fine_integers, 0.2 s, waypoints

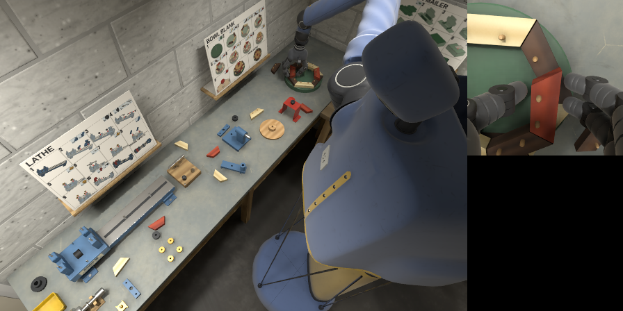R 124 -987 920, 2 -1 -100, 100 -2 2, 42, tips 0 -32 176, 15 31 178, -15 33 178. Base. Camera 370 380 2106, 4 -53 -84, -100 -8 0
12387,-98660,91965,22338,21836,142,4168,0,-3240,17638,1517,3089,17796,-1517,3268,17783,0,0,0

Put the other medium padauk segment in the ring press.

12473,-98717,93456,22347,21857,135,4286,0,-3273,17646,1517,3068,17803,-1517,3398,17827,-6,0,3
